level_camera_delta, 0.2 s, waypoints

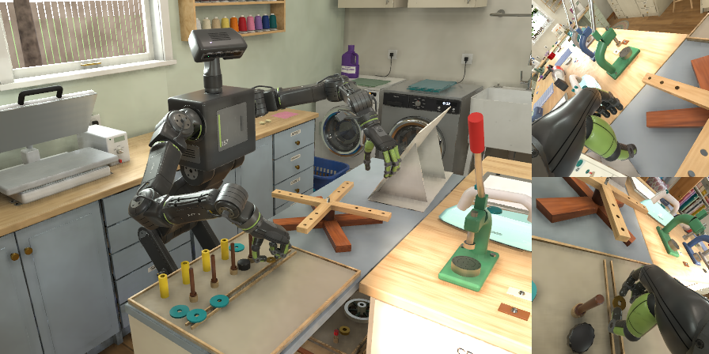R 5 631 1024, 0 100 0, 94 0 35, 12, tips 18 26 107, 18 61 108, 7 45 64, -10 42 57, -22 41 52. L 340 508 1346, 0 100 0, -57 0 82, 65, tips 15 -7 125, 21 -86 125, 4 -86 126, -12 -87 122, -27 -89 109. Base. Camera 663, -1 36 93, 100 2 0

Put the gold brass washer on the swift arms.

R502474503501501500488t498502498i501495498m500500500r500500500l501499501 L501500501500500500501t500500500i500500500m500499499r500500500l499500500 B499500500
